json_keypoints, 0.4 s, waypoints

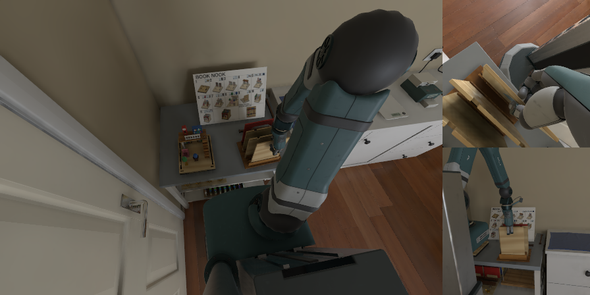R 387 -135 974, 60 8 -80, -79 -10 -60, 0, tips 20 58 116, 23 71 99, 5 74 105. Base. Head -10 61. Camera 5 162 1652, 48 -8 -87, -17 -99 0
{"arm": {"points": [316.0, -144.7, 1069.5, 395.4, -134.2, 979.6, 379.5, -136.3, 967.6], "thumb": [19.5, 58.4, 116.0], "index": [22.7, 71.2, 99.4], "middle": [4.7, 73.7, 105.1]}, "base": [0.0, 0.0, 0.000], "head": [-0.167, 1.058]}

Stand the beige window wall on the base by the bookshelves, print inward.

{"arm": {"points": [315.7, -144.6, 1093.3, 395.1, -134.1, 1003.3, 379.2, -136.1, 991.3], "thumb": [22.1, 68.3, 109.2], "index": [22.6, 70.2, 99.6], "middle": [4.6, 72.2, 105.4]}, "head": [-0.164, 1.058]}
